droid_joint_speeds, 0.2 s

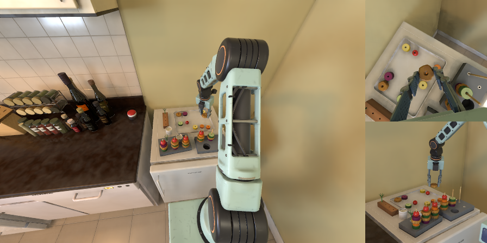R joints 9 39 5 93 -22 36 53, 623 -110 133, 22 -19 -96, -68 -73 -1, 44. Torso joints 430. Base. Camera 0 126 718, 69 -8 -72, -12 -99 0

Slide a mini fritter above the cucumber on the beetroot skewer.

[0.08, -0.62, -0.05, 0.80, 0.04, -0.19, -0.01, 0.72, 0.000, 0.000, 0.000, 0.00]
